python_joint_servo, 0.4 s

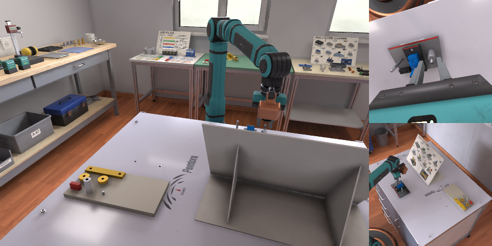R joints -31 -8 107 0 80 30, 504 267 89, 0 0 -100, -2 100 0, 32. Base. Camera 1367 232 520, -84 -28 -47, -31 95 0
arm.servo_j([-0.543, -0.131, 1.874, 0.000, 1.396, 0.520])
arm.gripper.move(0.032)
base.move(0.000, 0.000, 0.000)

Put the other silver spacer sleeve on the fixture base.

arm.servo_j([-0.344, -0.083, 1.743, 0.000, 1.480, 0.321])
